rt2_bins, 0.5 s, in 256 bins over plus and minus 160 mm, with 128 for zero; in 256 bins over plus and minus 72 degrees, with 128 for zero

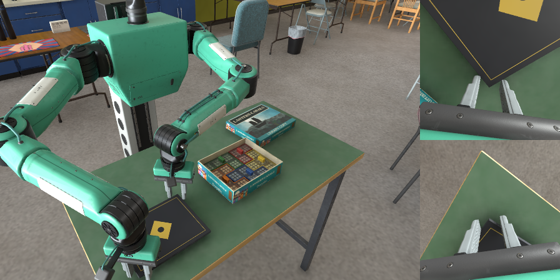R 715 -403 32, 0 -1 -100, -73 -69 0, 34. L 559 -193 31, -1 1 -100, -72 -69 0, 34. Base. Camera 1099 -500 681, -63 51 -59, 63 78 0

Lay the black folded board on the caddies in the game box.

0 128 128 159 128 128 128 186 129 128 159 128 128 128 187 128 128 128
